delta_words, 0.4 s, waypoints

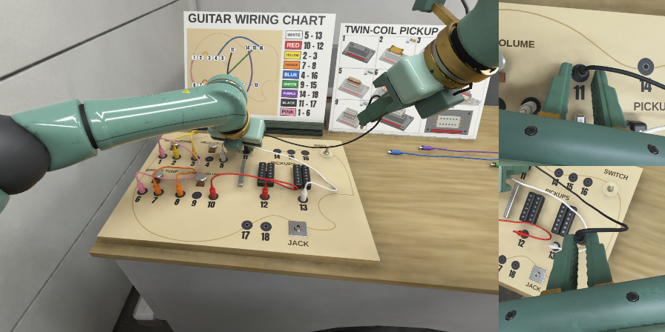R 196 196 350, -25 82 52, 90 -1 45, 10. L -11 358 490, 16 82 55, 96 0 -27, 22. Base. Head 0 41. Camera 409, 0 66 75, 100 0 0

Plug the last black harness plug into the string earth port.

R right 0 close 10 L left 48 up 86 near 48 tipaway 1 open 5 E500500
